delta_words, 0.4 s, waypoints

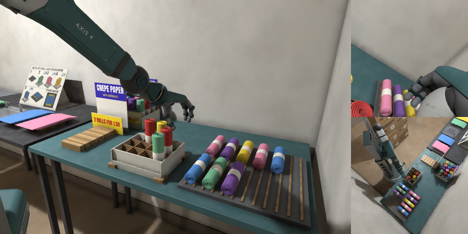R 15 257 702, 22 95 21, 74 -31 60, 45, tips 15 17 124, 21 77 125, 4 77 126. Base. Camera 432, 0 32 95, 100 0 0

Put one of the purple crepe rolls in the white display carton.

R right 30 down 10 near 30 tipaway 8 cw 12 tipleft 7 close 1t500500500i500500500 B500500500
